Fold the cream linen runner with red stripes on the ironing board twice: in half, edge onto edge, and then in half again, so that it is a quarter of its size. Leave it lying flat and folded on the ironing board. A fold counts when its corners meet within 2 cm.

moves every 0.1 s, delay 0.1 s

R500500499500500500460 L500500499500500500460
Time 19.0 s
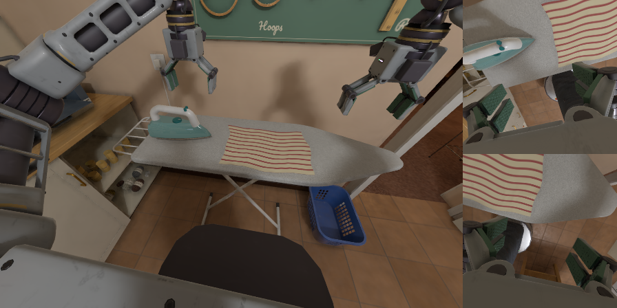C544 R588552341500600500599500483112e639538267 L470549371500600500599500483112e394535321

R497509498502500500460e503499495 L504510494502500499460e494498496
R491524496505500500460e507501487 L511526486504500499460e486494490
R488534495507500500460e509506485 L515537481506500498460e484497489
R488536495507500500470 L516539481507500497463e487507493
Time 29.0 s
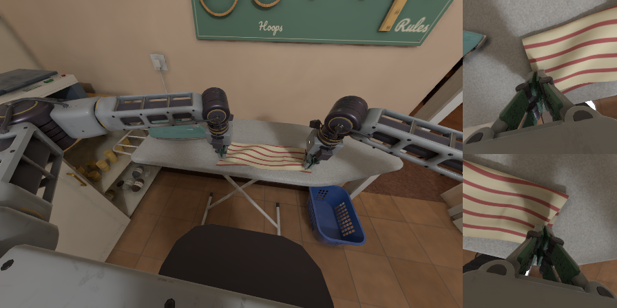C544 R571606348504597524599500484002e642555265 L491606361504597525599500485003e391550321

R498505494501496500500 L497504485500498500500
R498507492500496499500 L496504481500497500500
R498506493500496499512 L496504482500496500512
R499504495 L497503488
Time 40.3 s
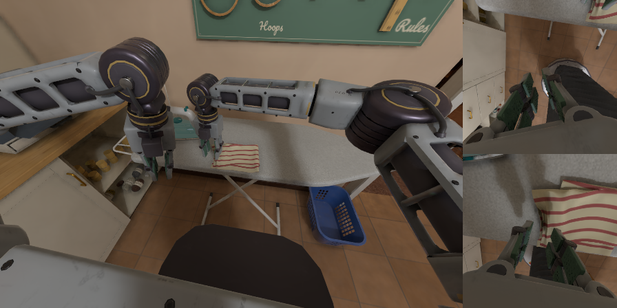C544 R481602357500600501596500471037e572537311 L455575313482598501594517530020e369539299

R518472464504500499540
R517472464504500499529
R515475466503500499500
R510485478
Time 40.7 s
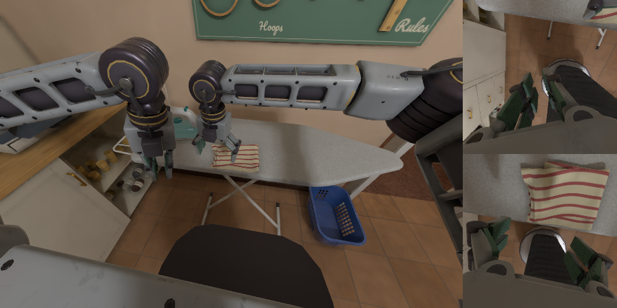C544 R489588341501600509596502471111e585528307 L455575313482598501594517530020e368539299

hold
hold
R500501499500500500500
hold
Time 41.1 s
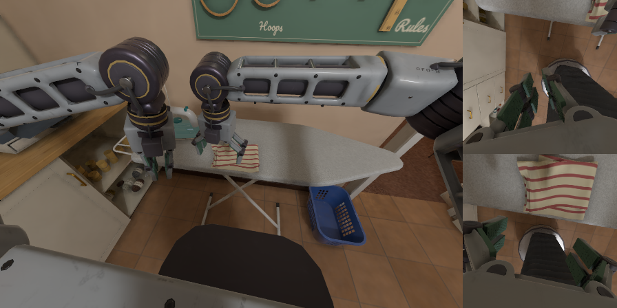C544 R491584336501599510596502471112e588525305 L455575314482598501594517530020e368539299

hold
R508507515499497499485
R516514531497494499469
R519519537496493500500
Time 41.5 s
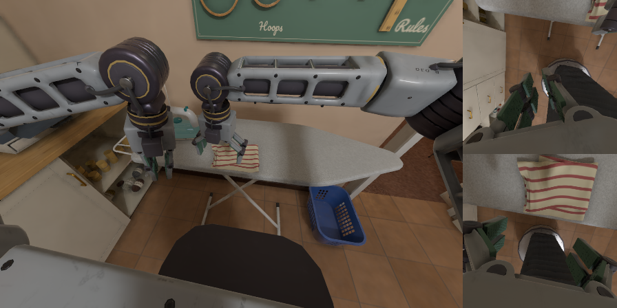C544 R492585338502600510596501473110e588526305 L455575314482598501594517530020e368539299

R517522534497494500464
R514527529498495500500
R511530524498497500489
R507529518498498500500e498513503
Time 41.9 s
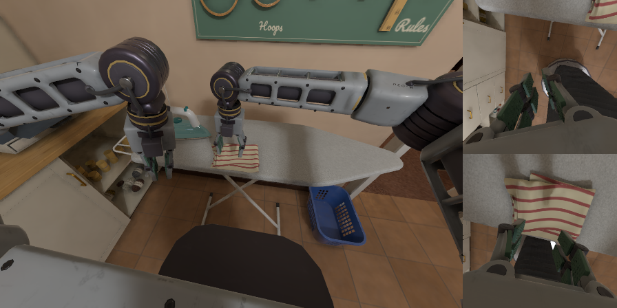C544 R499595353501600504598500482062e589534307 L455575313482598501594517530020e368539299

R504526512
R503523507499500501500
R502522504
R502514502
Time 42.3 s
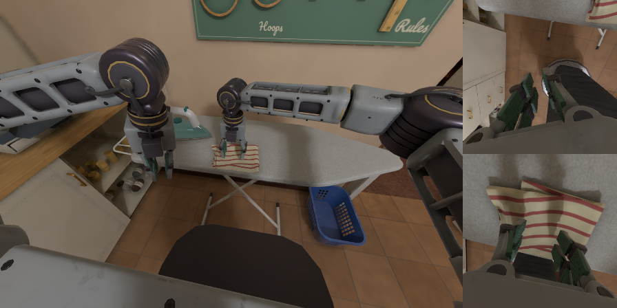C544 R502606359501600501599499484060e588540308 L455575313482598501594517530020e368539299

hold
hold
hold
R500500499
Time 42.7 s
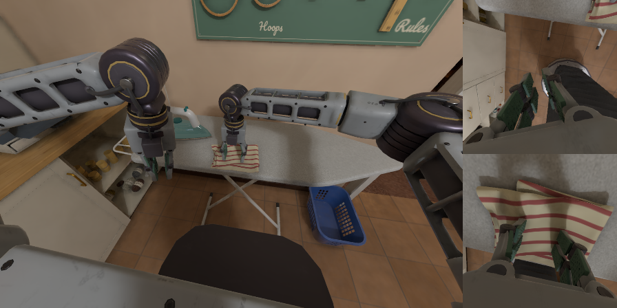C544 R502610360500600501599500483060e588542309 L455575313482598501594517530020e368539299

hold
R500501499
hold
R501501499
R503501499500501500500
R505502499500502500500
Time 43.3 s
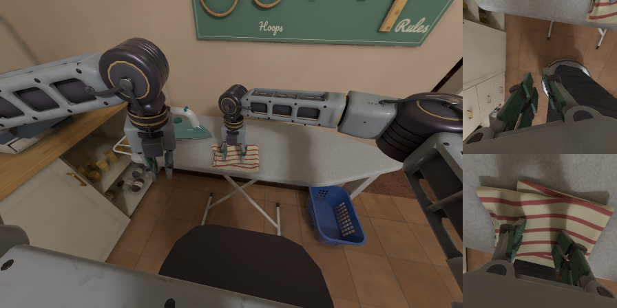C544 R502610360500600501599500483060e588542309 L455575313482598501594517530020e368539299

R507502500500503500500
R509501500500503500500
R510501500500503500500
R509501500500503500500
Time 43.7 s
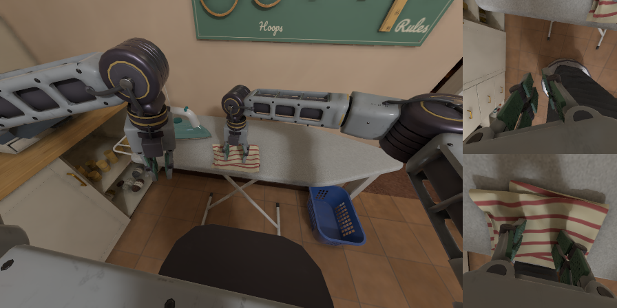C544 R504611360500600501598500480060e590542308 L455575313482598501594517530020e368539299

R509501500500504500500
R509501500500504500500
R508501499500503500500
R507501499500502500500
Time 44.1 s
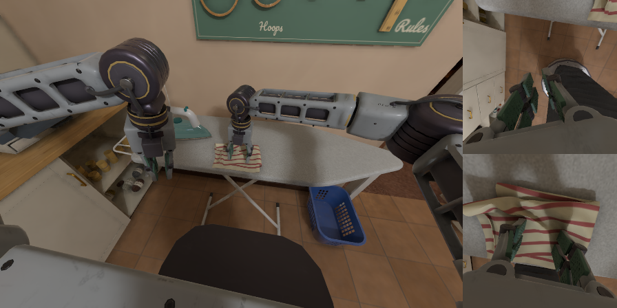C544 R508611361500600501597500474060e593542307 L455575313482598501594517530020e368539299

R505501499
hold
hold
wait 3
R497486491502499499500
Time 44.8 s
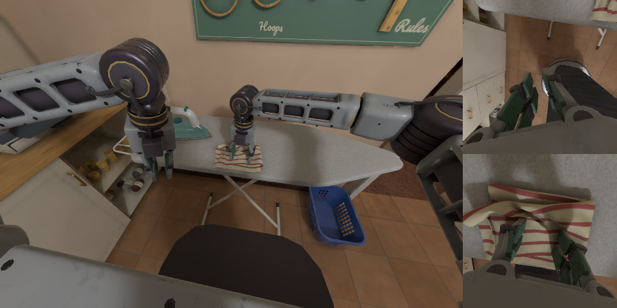C544 R510611361500600501596500473060e594542307 L455575313482598501594517530020e368539299

R493474484505497498500
R487478481510495498500
R483492481513492497500
R481499482514491496500
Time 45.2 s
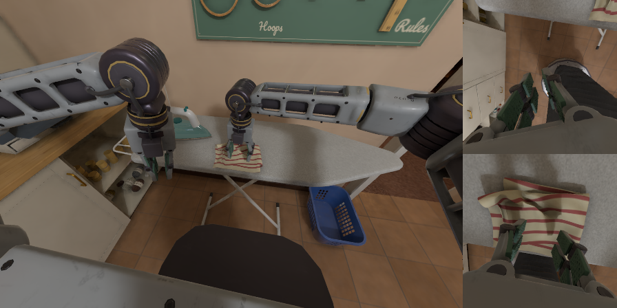C544 R507603356502600509597500477060e595537306 L455575313482598501594517530020e368539299

R482500484514491496500
R488500490509494498500
hold
R500500499500500500500
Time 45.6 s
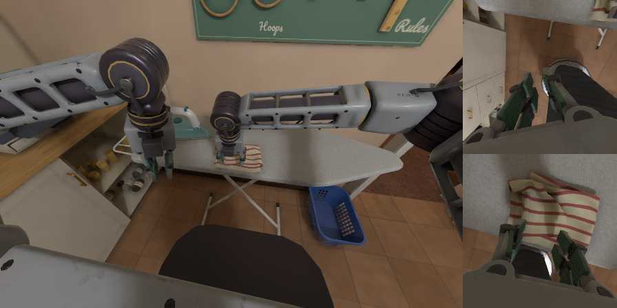C544 R500603350505596527599498488060e592532306 L455575313482598501594517530020e368539299

R501501499
hold
hold
R504506497502501500488
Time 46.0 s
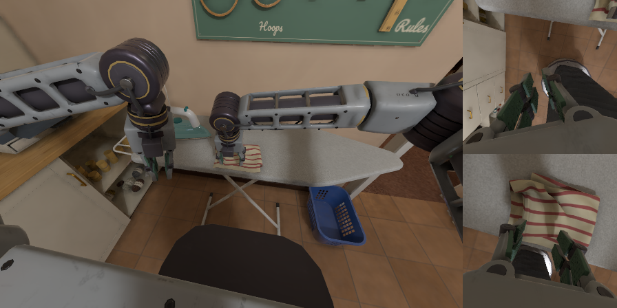C544 R500603350505596527599498488060e592532306 L455575313482598501594517530020e368539299

R508511496504501500476
R510514496505501500500
R510513496505501500500
R506508497504500500500
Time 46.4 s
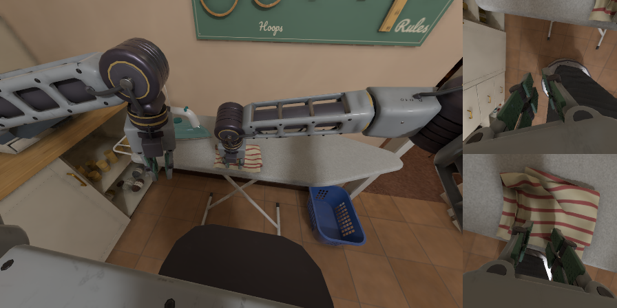C544 R503608349506594533599499487036e594533305 L455575313482598501594517530020e368539299

hold
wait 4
R500501499
hold
R502502500500501500500
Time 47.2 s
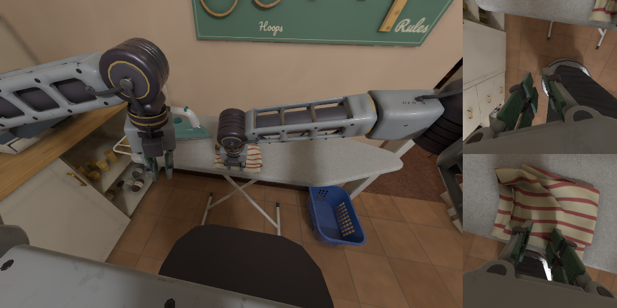C544 R503609348506594535599499487036e595533305 L455575313482598501594517530020e368539299

R504502501
R506501502500501500500
R507501502500502500500
R507501502
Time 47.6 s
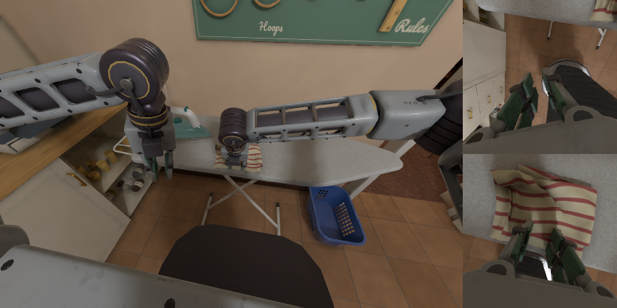C544 R505609349506594534599499485036e596533304 L455575313482598501594517530020e368539299

R507500502500502500500
R506500501
R505500501
R504500500501501500500
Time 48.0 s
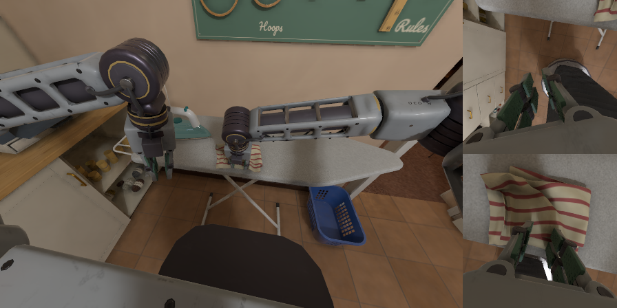C544 R507609350507594534599499483036e597533304 L455575313482598501594517530020e368539299

hold
R501500499500500500500
hold
hold
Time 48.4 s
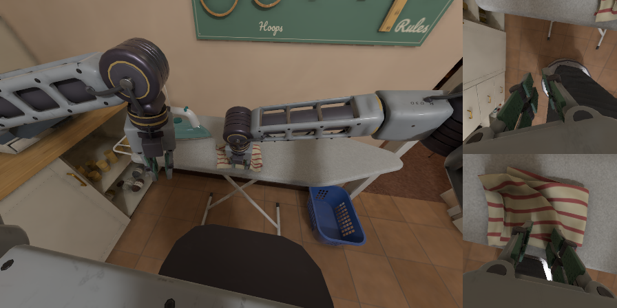C544 R508609350507594534598499482036e598533303 L455575313482598501594517530020e368539299

R499481495500500500504
R494464494499500500508
R482465502494499501500
R470477514489497502504
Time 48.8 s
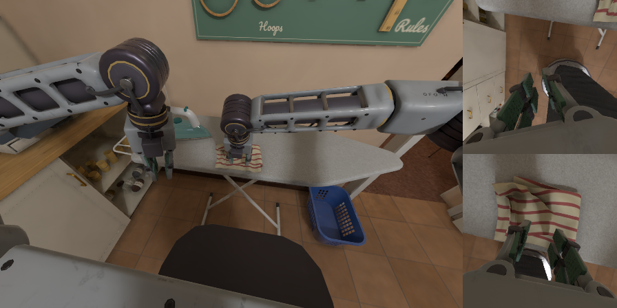C544 R506599349507594533598499483044e598530303 L455575313482598501594517530020e368539299

R464487520486497502500
R464493521486497502503
R467497520488497503500
R471499519489497503500
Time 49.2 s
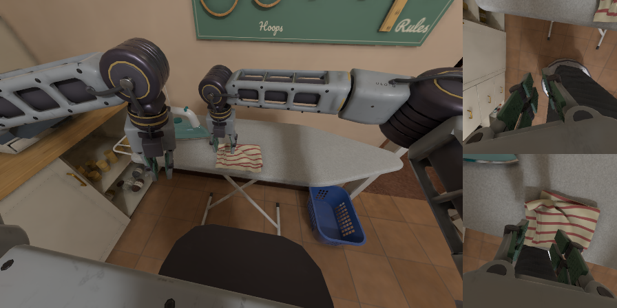C544 R491594358503599513599499487052e583532308 L455575313482598501594517530020e368539299

R476500517491497502500
R486500510495498501500
R496500503
hold
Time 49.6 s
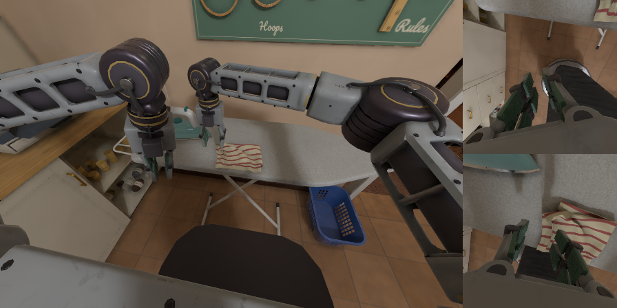C544 R483594364501600501600499491052e569537311 L455575313482598501594517530020e369539299

hold
R515503493501501500483
R529507487501502500462
R535510485
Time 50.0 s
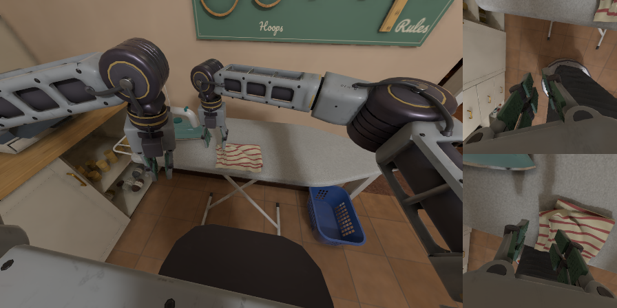C544 R487595362501600502599499490052e571537311 L455575313482598501594517530020e369539299

R531514486500501501460
R524520488
R519523491500501500500
R513524494500500499460
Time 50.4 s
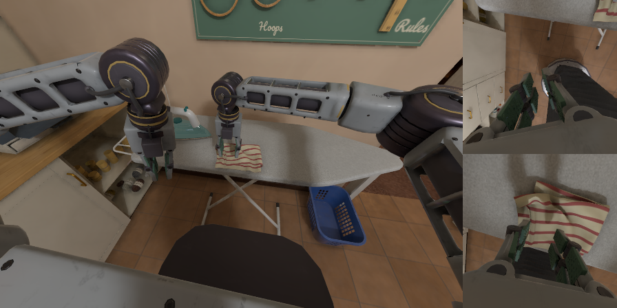C544 R498602357500600503599501488040e586539309 L455575313482598501594517530020e368539299

R507522496500500500468
R503514497500500500500
hold
hold
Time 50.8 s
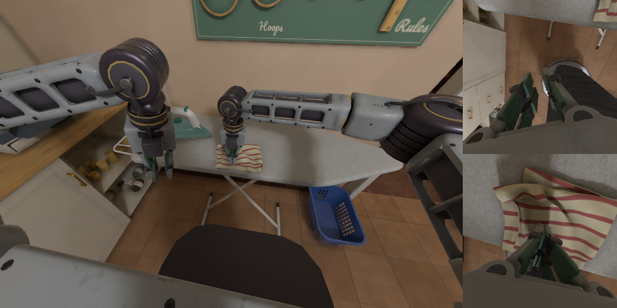C544 R501609356500600503599500488000e590542308 L455575313482598501594517530020e368539299

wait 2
R500501499
hold
R501501499
R499501500
R496502500
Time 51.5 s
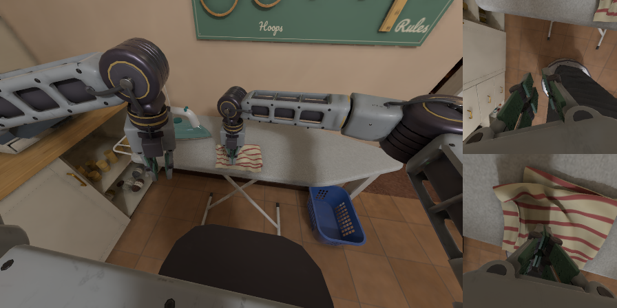C544 R501609356500600503599500488000e590542308 L455575313482598501594517530020e368539299

R492502500
R491501501
R491501501
R492501501
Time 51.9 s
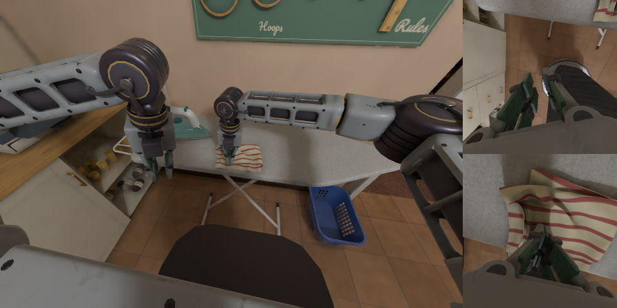C544 R498610356500600503599500488000e587543309 L455575313482598501594517530020e368539299

R493501500
R494501501
R496501500
R498501499
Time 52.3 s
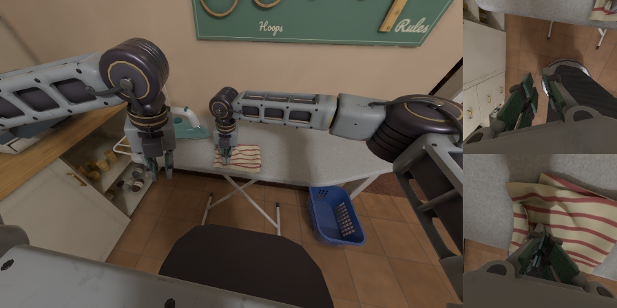C544 R495611357500600503599500488000e584543310 L455575313482598501594517530020e368539299

hold
hold
R498484500500500500514
R494468502500500500535
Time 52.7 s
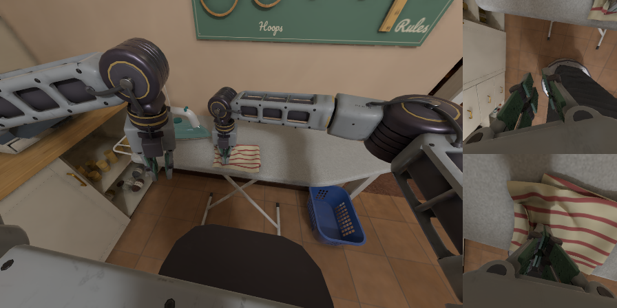C544 R494610357500600503599500488000e583543310 L455575313482598501594517530020e368539299

R485467505500499500500
R476476506500497500540
R469484508500496500524
R469490508500497500500
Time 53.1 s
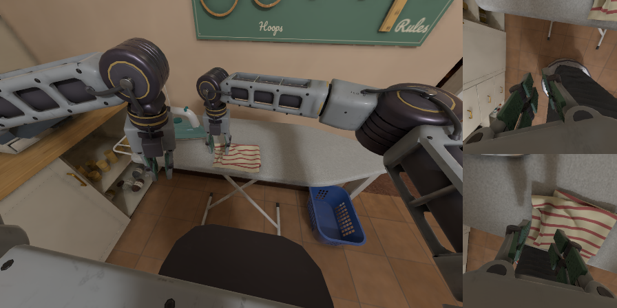C544 R486597360500600502600500491052e576539311 L455575313482598501594517530020e368539299

R480495505500498500500
hold
hold
hold
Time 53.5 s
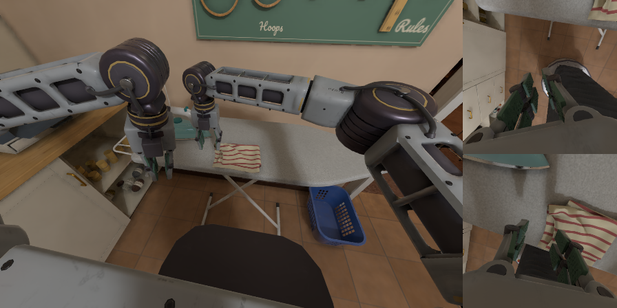C544 R479596362501600502600500494052e566538311 L455575313482598501594517530020e369539299

R503509512500501498500
R505518525499501496500
R504527524498501496500
R503530517
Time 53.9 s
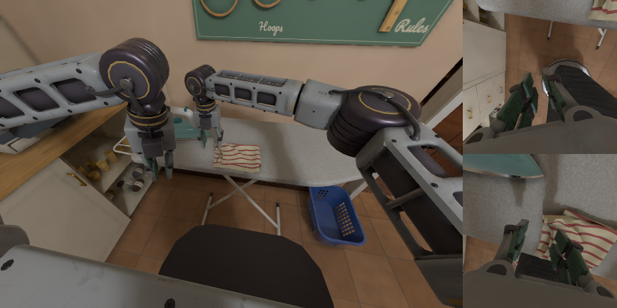C544 R480601369504600500600496493052e563540312 L455575313482598501594517530020e368539299

R502526508
R503519501501500499500
R502510498
R501504498
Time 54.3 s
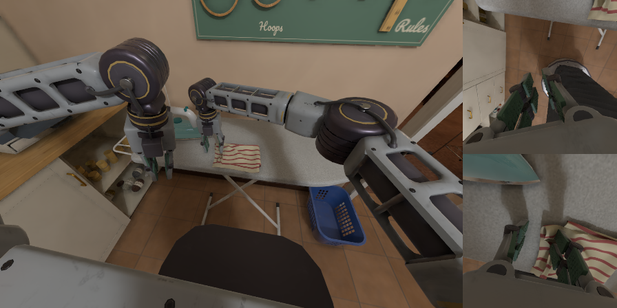C544 R481610372506600500600494492052e558546312 L455575313482598501594517530020e368539299

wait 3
R501501499
R501503499
R503504499
R505504499500500500484
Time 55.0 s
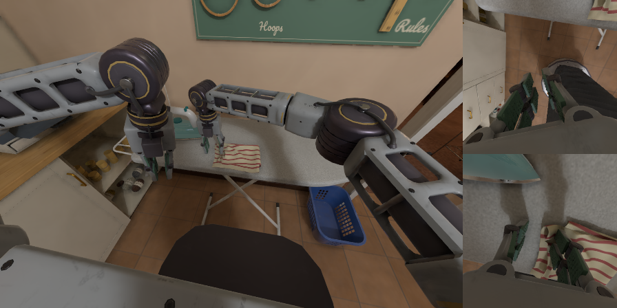C544 R481611372506600500600494492052e558546312 L455575313482598501594517530020e368539299

R508504499
R511504498500500499470
R511504498
R510504498500500499483
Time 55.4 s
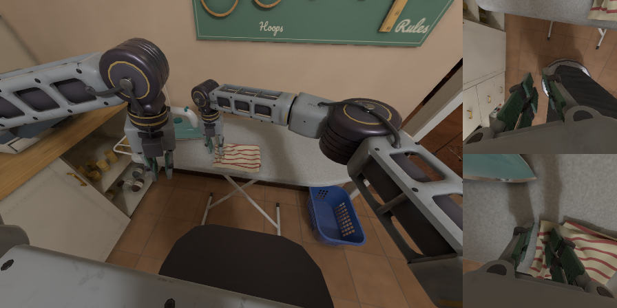C544 R483611372505600500600495492025e561546313 L455575313482598501594517530020e369539299

R508503498
R507503498500500500493
R506503499
R505503499
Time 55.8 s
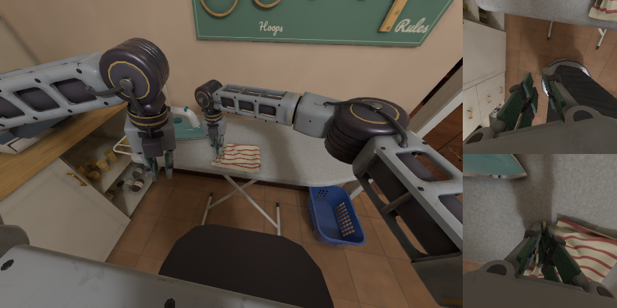C544 R486611372506600500600494492007e564546313 L455575313482598501594517530020e369539299

hold
hold
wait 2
R505491501
R509482503
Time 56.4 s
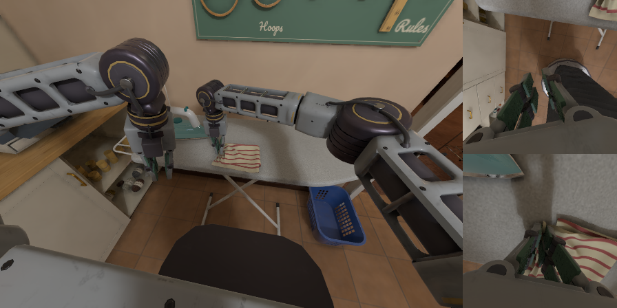C544 R487611372505600500600495492007e565546313 L455575313482598501594517530020e368539299

R510476505
R508477504
R505484502
hold
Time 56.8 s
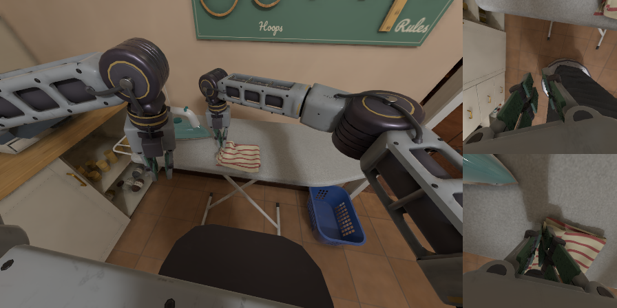C544 R490602374506600500600494492007e566542312 L455575313482598501594517530020e368539299

hold
hold
hold
R506483500
R511467502501502500500
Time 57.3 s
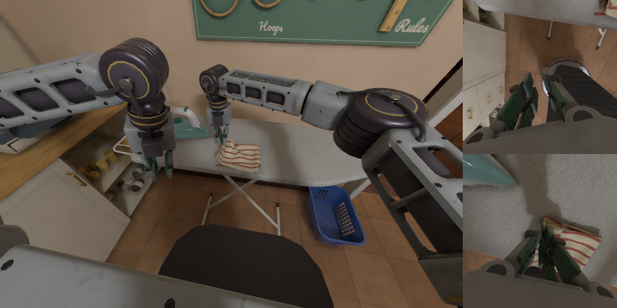C544 R490601374506600500599494492007e566541312 L455575313482598501594517530020e368539299

R517461502
R521465500500502500500
R526468498500503500500
R529471496
